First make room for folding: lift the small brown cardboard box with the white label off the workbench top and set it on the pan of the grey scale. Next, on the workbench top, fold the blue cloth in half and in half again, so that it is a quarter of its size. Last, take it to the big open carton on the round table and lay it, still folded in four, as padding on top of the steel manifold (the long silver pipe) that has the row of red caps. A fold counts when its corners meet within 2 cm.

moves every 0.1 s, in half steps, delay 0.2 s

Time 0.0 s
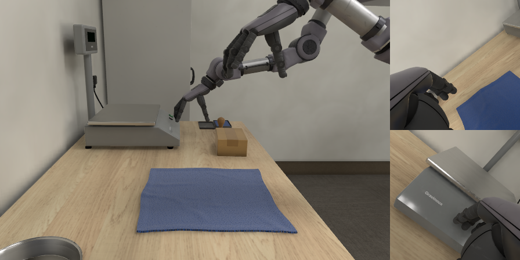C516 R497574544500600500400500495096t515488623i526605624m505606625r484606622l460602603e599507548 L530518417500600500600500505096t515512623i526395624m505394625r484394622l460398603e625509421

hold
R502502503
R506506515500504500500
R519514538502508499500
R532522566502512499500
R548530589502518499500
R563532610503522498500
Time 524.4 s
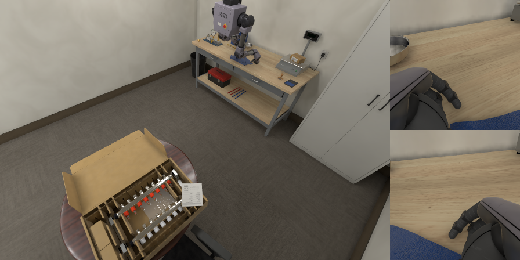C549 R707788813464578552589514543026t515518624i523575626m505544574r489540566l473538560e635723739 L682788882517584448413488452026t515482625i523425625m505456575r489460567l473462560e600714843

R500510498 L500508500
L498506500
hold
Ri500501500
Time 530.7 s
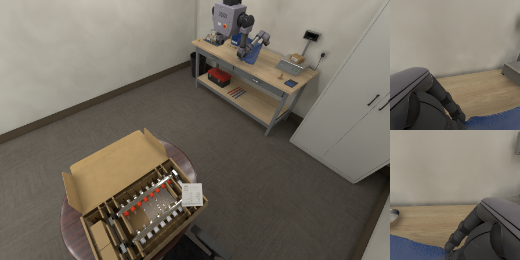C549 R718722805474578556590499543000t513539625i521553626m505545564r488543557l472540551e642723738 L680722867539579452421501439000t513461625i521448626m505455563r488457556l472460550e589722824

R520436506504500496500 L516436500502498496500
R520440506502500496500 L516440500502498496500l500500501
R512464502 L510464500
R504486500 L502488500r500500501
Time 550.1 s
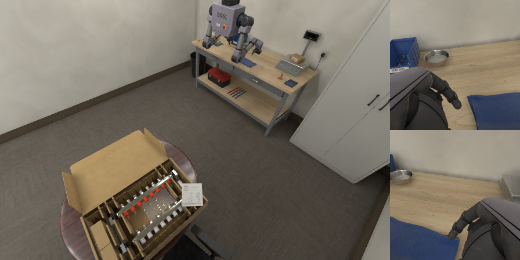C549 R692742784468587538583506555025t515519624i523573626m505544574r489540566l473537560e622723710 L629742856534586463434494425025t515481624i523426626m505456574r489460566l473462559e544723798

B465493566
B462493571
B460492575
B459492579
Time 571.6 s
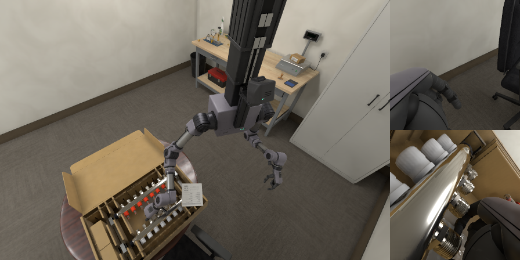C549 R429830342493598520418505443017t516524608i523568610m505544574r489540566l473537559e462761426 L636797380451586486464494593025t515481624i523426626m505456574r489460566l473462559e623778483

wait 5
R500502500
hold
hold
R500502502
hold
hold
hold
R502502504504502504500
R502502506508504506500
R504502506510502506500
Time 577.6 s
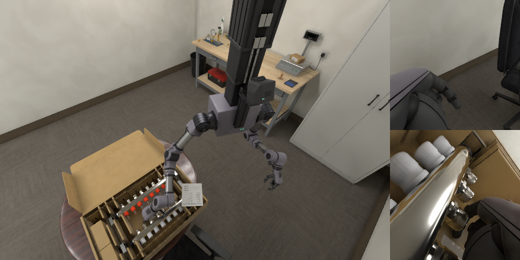C549 R425831338493598520418505444017t516524608i523568609m505544574r489540566l473537559e463761422 L636797380451586486464494593025t515481624i523426626m505456574r489460566l473462559e623778483

R502500500i500501501
hold
Ri500502501
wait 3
R500502502500498500500
R502502504
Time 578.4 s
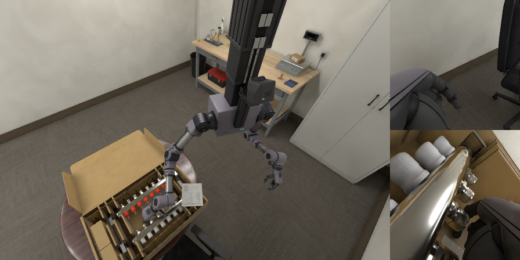C549 R426831338493598520418505444017t516524608i523568609m505544574r489540566l473537559e463761421 L636797380451586486464494593025t515481624i523426626m505456574r489460566l473462559e623778483

R504502504
R504502504
R506502506
hold
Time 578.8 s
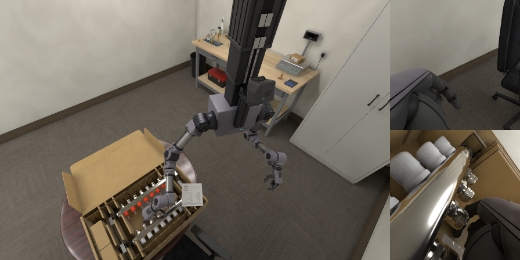C549 R426830339492598520418505443017t516524608i523569610m505544574r489540566l473537559e463761422 L636797380451586486464494593025t515481624i523426626m505456574r489460566l473462559e623778483

R504504506
R504504504
R506502506i500499500
R506502506
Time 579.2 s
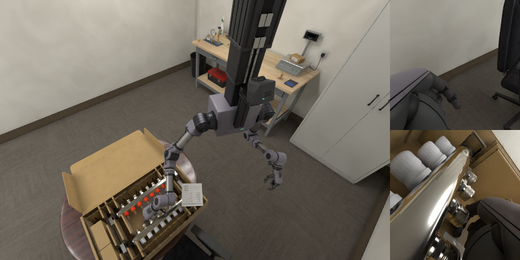C549 R427830339492598520418505443018t516524608i523570610m505544574r489540566l473537559e463761423 L636797380451586486464494593025t515481624i523426626m505456574r489460566l473462559e623778483

hold
R504502502
Ri500498500
hold
hold
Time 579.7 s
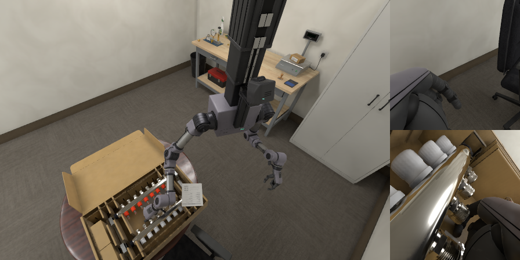C549 R427830340492598520418505443018t516524608i523570610m505544574r489540566l473537559e463761424 L636797380451586486464494593025t515481624i523426626m505456574r489460566l473462559e623778483

hold
hold
hold
hold
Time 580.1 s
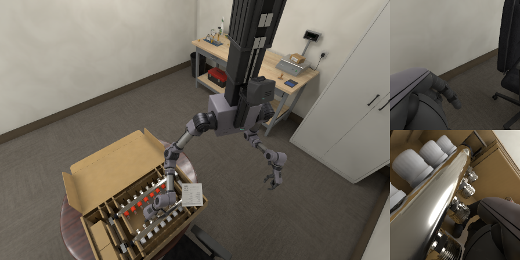C549 R428831340492598520418505443017t516524608i523568609m505544574r489540566l473537559e463761424 L636797380451586486464494593025t515481624i523426626m505456574r489460566l473462559e623778483

hold
R502504502
R504504504i500500501
hold
R504504506
hold
R504506506
hold
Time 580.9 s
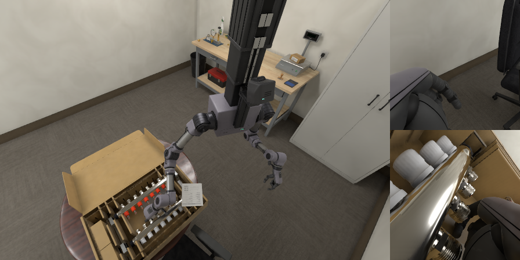C549 R428831340492598520418505443017t516524608i523568610m505544574r489540566l473537559e463761424 L636797380451586486464494593025t515481624i523426626m505456574r489460566l473462559e623778483

R504506506
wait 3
R504504506502502498500
R506504508
R506504508
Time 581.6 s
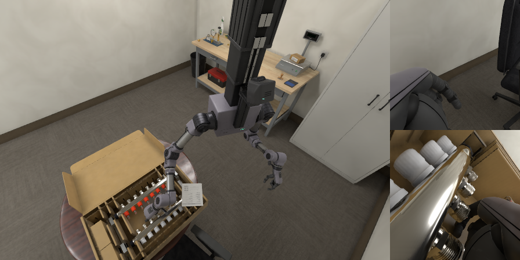C549 R428831340492598520418505443017t516524608i523568610m505544574r489540566l473537559e463761425 L636797380451586486464494593025t515481624i523426626m505456574r489460566l473462559e623778483

R504502506502502500500
hold
R502500504i500501500
R502496504
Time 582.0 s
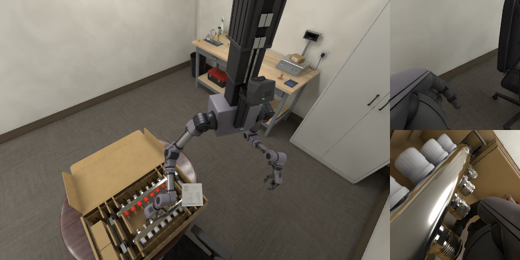C549 R429830341493598520417506444017t516524608i523568610m505544574r489540566l473537559e463761425 L636797380451586486464494593025t515481624i523426626m505456574r489460566l473462559e623778483

R500494502
R498492500
R498492498i500499500
R500494500
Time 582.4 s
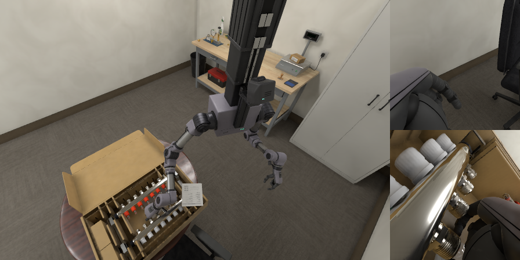C549 R429830342493598521417506444017t516524608i523569610m505544574r489540566l473537559e462761426 L636797380451586486464494593025t515481624i523426626m505456574r489460566l473462559e623778483

R502496500
hold
R500498500
hold
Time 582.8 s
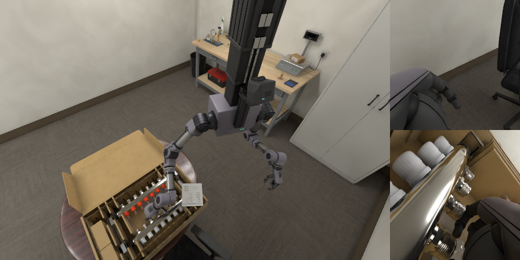C549 R429828342493598521417506444017t516524608i523568610m505544574r489540566l473537559e461760426 L636797380451586486464494593025t515481624i523426626m505456574r489460566l473462559e623778483

hold
hold
R498482502500498500500
R496462504498498500500
R496442508
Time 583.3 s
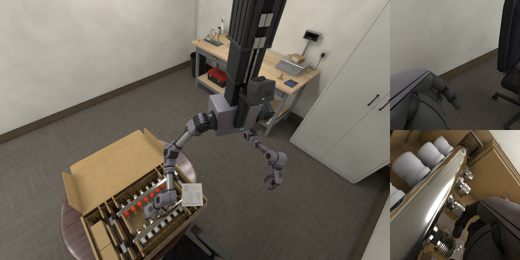C549 R429828342493598521417506444017t516524608i523568610m505544574r489540566l473537559e461760426 L636797380451586486464494593025t515481624i523426626m505456574r489460566l473462559e623778483

R504434514
R520438522496500502500
R534448530492502506500
R544468533490502506500
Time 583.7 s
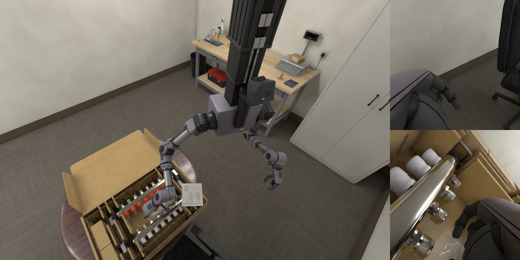C549 R429818343492598520418505443017t516524608i523568610m505544574r489540566l473537559e452753429 L636797380451586486464494593025t515481624i523426626m505456574r489460566l473462559e623778483

R548482529490502506500
R538494522494502504500
R526500516
R512500510
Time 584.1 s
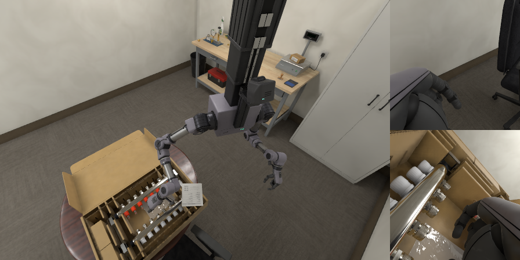C549 R437810349488598513417497444017t516524608i523568610m505544574r489540566l473537559e447747437 L636797380451586486464494593025t515481624i523426626m505456574r489460566l473462559e623778483

hold
hold
hold
hold
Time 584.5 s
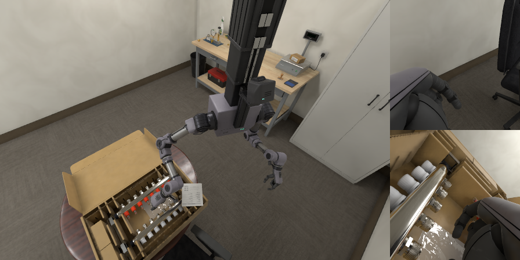C549 R441810351487598512417496445017t516524608i523568610m505544574r489540566l473537559e448749439 L636797380451586486464494593025t515481624i523426626m505456574r489460566l473462559e623778483

Rt499498504i500504505
Rt499490512i501515514
Rt499478515i502528515
Rt500473511i502527509
Rt501477504i502520501
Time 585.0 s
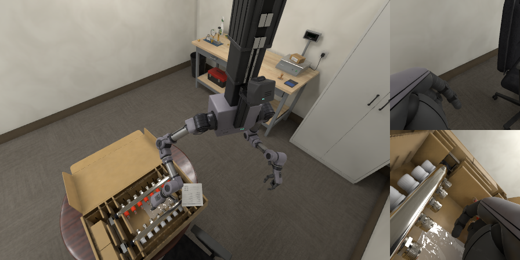C549 R440810351487598512417496445023t515521613i523574617m505544574r489540566l473537559e448749439 L636797380451586486464494593025t515481624i523426626m505456574r489460566l473462559e623778483

Rt501486500
hold
Rt500496499
Rt500503501i500498501
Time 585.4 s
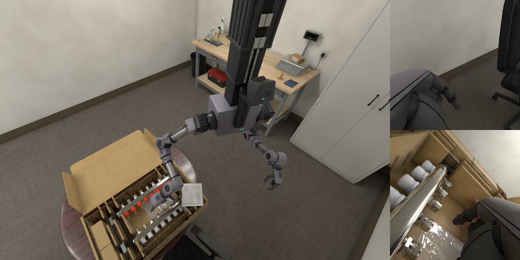C549 R440810351487598512417496445069t515489624i526603625m505544574r489540566l473537559e448749439 L636797380451586486464494593025t515481624i523426626m505456574r489460566l473462559e623778483

R500502500t500507501i500495501
Rt500511501i499492500
R502504498t500511500i499490500
R502504498t500510499i499490499
R500504500t500510500i499490500
R500504500t500510500i499490500
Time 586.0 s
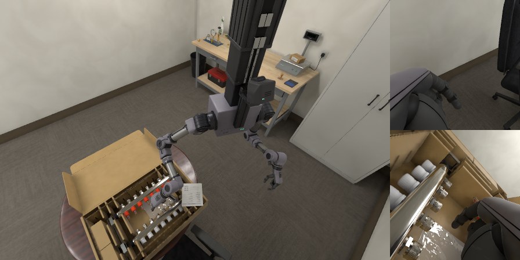C549 R441811351487598512417496445054t515500625i525594626m505544574r489540566l473537559e449749439 L636797380451586486464494593025t515481624i523426626m505456574r489460566l473462559e623778483

R500506500t500511500i499490500
R500508500t500511500i499489500
R500508500t499505500i499493500
R500508500t500501500m500500499r500500499l500501500
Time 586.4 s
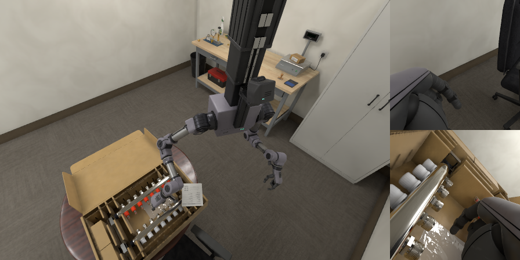C549 R441812351487598512417496445035t515512625i524581626m505544574r489540566l473537559e450751439 L636797380451586486464494593025t515481624i523426626m505456574r489460566l473462559e623778483

R500508500t500496500i500499500m500500501r500501500
R500508500t500500499i500497500m500500501r500500501
R500508500t500504500r500500501
R500508500
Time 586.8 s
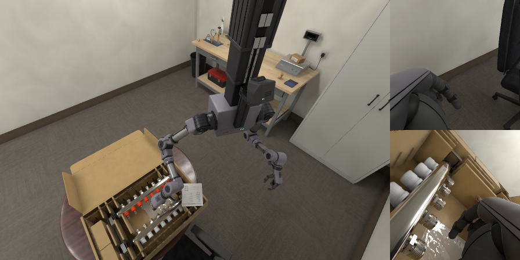C549 R441813351487598512417496445027t515517625i523574626m505544574r489540566l473538559e451752439 L636797380451586486464494593025t515481624i523426626m505456574r489460566l473462559e623778483

R500508500t500502500i500497499m500500499r500500499
R500506500t500506499i499493498m500500498r500500498l500500499
R500504500t500501500i500501500m500500499r500500499l500499500
Ri500503501
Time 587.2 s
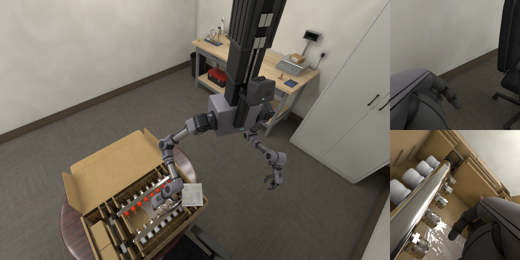C549 R441815351487598512417496445022t515520624i523571626m505544575r489540566l473538559e453753439 L636797380451586486464494593025t515481624i523426626m505456574r489460566l473462559e623778483

Rm500500501r500500501l500500501
hold
R500502500
R502516500
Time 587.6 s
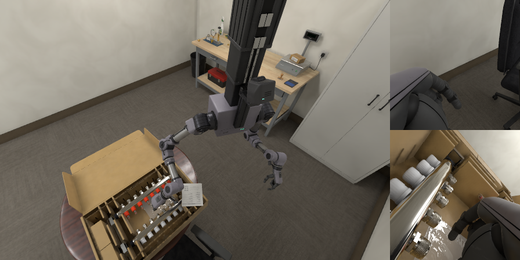C549 R441815351487598512417496445021t515521624i523572626m505544574r489540566l473537559e453754439 L636797380451586486464494593025t515481624i523426626m505456574r489460566l473462559e623778483

R502530498
R504536498
R504536498498500500500
R502528498
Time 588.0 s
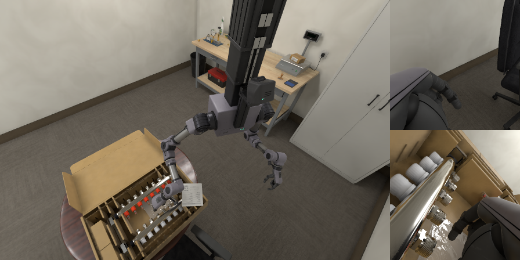C549 R441819351488598512417497445021t515521624i523572626m505544574r489540566l473538560e456756440 L636797380452586486464494593025t515481624i523426626m505456574r489460566l473462559e623778483

R500522500
R500512500500500500500
hold
hold
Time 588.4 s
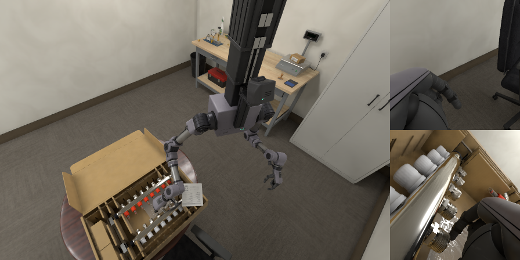C549 R441825351488599512417496445021t515521624i523572626m505544574r489540566l473538560e461761440 L636797380452586486464494593025t515481624i523426626m505456574r489460566l473462559e623778483

hold
R500500498
R500502498
R500506498
R500506500
R500506500
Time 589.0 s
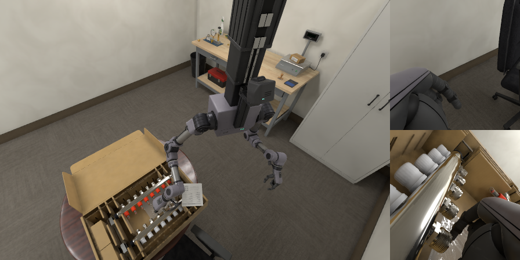C549 R441825350488599512417496445021t515521624i523572626m505544574r489540566l473538560e461761439 L636797380451586486464494593025t515481624i523426626m505456574r489460566l473462559e623778483

R500506500
R500506500
R500506500
R500500500
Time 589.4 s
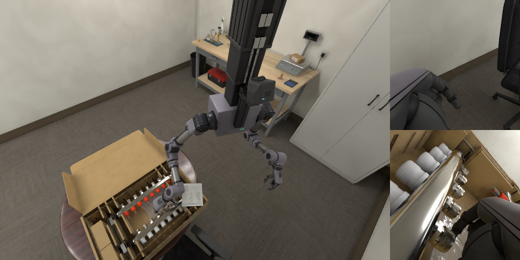C549 R441826350488599512417496445021t515521624i523572626m505544574r489540566l473538560e462762439 L636797380451586486464494593025t515481624i523426626m505456574r489460566l473462559e623778483

hold
hold
hold
hold
hold
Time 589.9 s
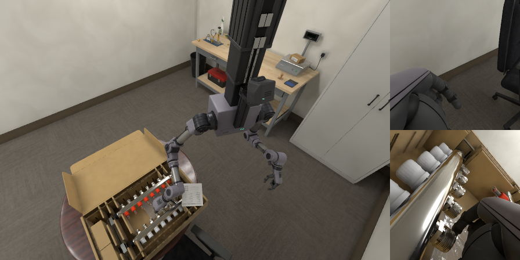C549 R441827350488599512417496445022t515521624i523572626m505544574r489540566l473538560e462762439 L636797380451586486464494593025t515481624i523426626m505456574r489460566l473462559e623778483

Rt500501500i500499500
Rt500504500i500496500
R500504502t500506500i500495500
Ri499495500
R498506502t500505500i499494500
Rt500505500i499494500
R498506502t501506500i500494500
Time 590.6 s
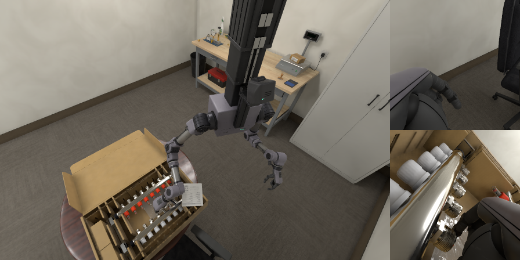C549 R441827350488599512417496445016t514524625i522566626m505544574r489540566l473538560e462762439 L636797380451586486464494593025t515481624i523426626m505456574r489460566l473462559e623778483

R498504502t501507500i499494500
Rt501508500i499494500
R498504502t501509499i499494499
Rt501509499i499493499
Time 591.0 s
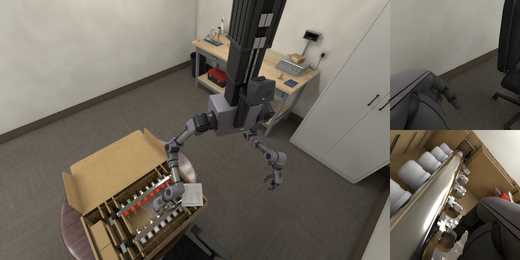C549 R441827350488599512417497445010t514526625i521559626m505544574r489540566l473538560e462762439 L636798380451586486464494593025t515481624i523426626m505456574r489460566l473462559e623778483

Rt501508499i499494499
Rt501507499i500496500
Rt501507500i500496500
Rt501506499i500496499
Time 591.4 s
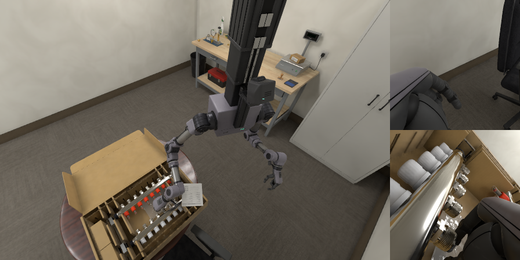C549 R441827350488599512417496445000t514533625i521552625m505544574r489540566l473538560e462762439 L636797380451586486464494593025t515481624i523426626m505456574r489460566l473462559e623778483

Rt501506500i500496499
Rt501507499i500497499
hold
Rt501509499
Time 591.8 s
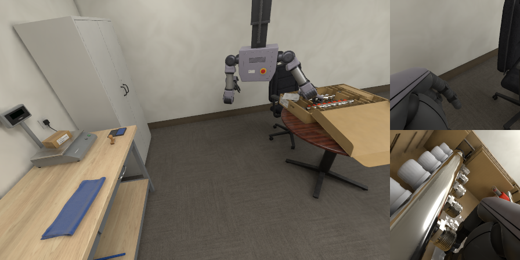C534 R788720633503599483600496498000t514537625i521549625m505544574r489540566l473538560e720655572 L610690719548586484477494403025t515481624i523426626m505456574r489460566l473462559e563671627

hold
R499500498498500501500t501508499
R498496497497500502500t502508498i500496499
R499492498498500504500t502511496i499491497m500500497r500500498l500500498
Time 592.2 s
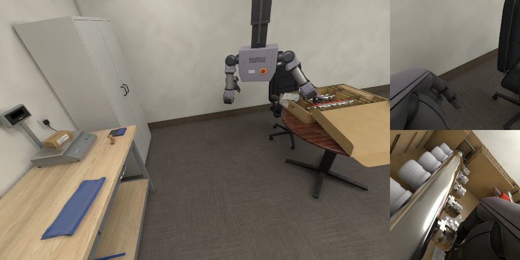C534 R788720633503599483600496498000t514540626i521550625m505544574r489540566l473538560e720655572 L610690719548586484477494403025t515481624i523426626m505456574r489460566l473462559e563671627

R502490499499500506500t502514495i499487495r500500497
R504492499499500506500m500500497l500500497
Rm500500497r500500497
Rm500500497r500500497l500500498
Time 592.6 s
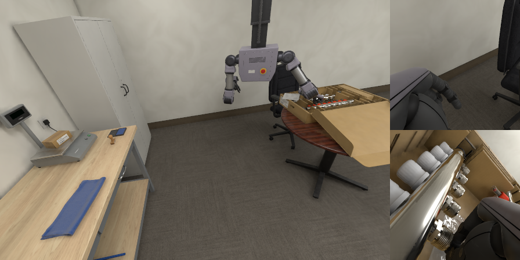C534 R788718633500598482600500498000t513542625i521549625m505544572r489540564l473538558e722654572 L610690719548586484477494403025t515481624i523426626m505456574r489460566l473462559e563671627

Rt502501499i500501500m500500497l500500498
Rm500500499r500501499l500501499
Rt502499500i500503501m500500501r500501501
R503500500501502502500t502492500i501512502m500500503r500500503l500500502
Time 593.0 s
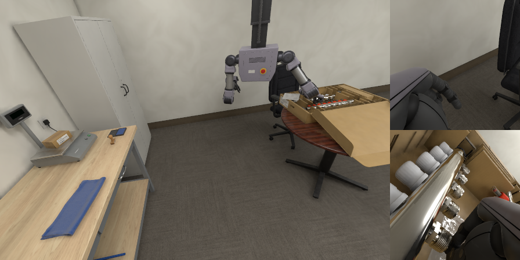C534 R788718633499598482600500498000t513541625i521549625m505544568r489540561l473538555e723653572 L610690719548586484477494403025t515481624i523426626m505456574r489460566l473462559e563671627

R503498500t502483500i502521502m500500505r500499505l500499504
Rt501481500i502523501m500500505
R502500499t500486499i502519499
Ri501508498r500500501l500500501
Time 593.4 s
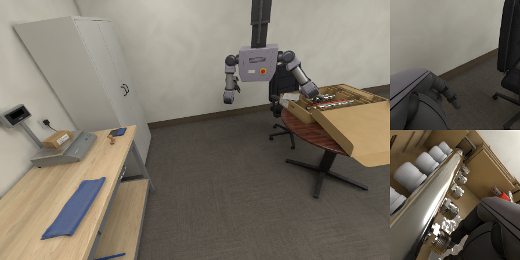C534 R788717633499598482600501498008t515530625i522562628m505544572r489540564l473538558e723653572 L610690719548586484477494403025t515481624i523426626m505456574r489460566l473462559e563671627

R500502500
hold
R500502500i500499500
hold
R500502500
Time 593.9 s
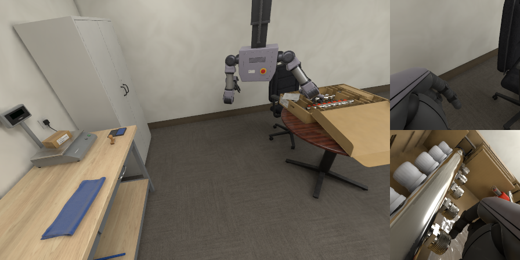C534 R788718633499598482600501498024t515520624i523574626m505544574r489540566l473538560e723653572 L610690719548586484477494403025t515481624i523426626m505456574r489460566l473462559e563671627

R500502500
R500504500
hold
hold
hold
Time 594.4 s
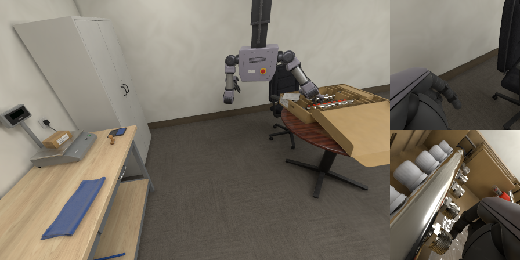C534 R788718633499598482600501498024t515519624i523573626m505544574r489540566l473538560e723653572 L610690719548586484477494403025t515481624i523426626m505456574r489460566l473462559e563671627

R500502500
R498506501502498499500
R498506501
R500506500
hold
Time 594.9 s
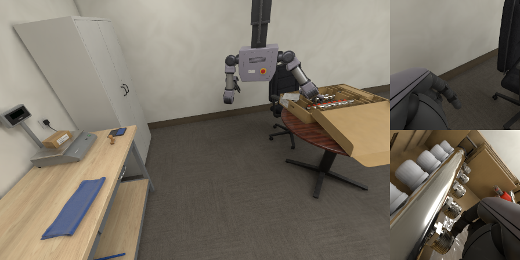C534 R788719633499599483600501498024t515519624i523573626m505544574r489540566l473538560e722653572 L610690719548586484477494403025t515481624i523426626m505456574r489460566l473462559e563671627

R500504500i500501500
hold
Ri500502500
hold
Ri500502500
Ri500503500
R500504500498500501500
